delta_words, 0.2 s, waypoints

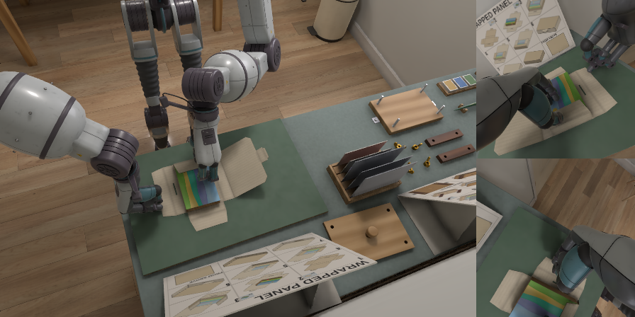R -143 899 369, 64 75 17, -70 66 -26, 0, tips 30 55 100, 24 72 157, 8 55 93. L -37 884 480, -11 99 5, -35 -9 93, 30, tips 21 -32 153, 30 -83 154, 6 -82 154. Base. Camera 940, 7 86 50, 100 -8 0

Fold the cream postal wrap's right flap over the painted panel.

R right 9 up 5 away 3 tipaway 0t500500500i500490497m500500500 L left 2 down 13 away 1 tipaway 1 tipleft 1 open 8t501499499i499499501m500484507
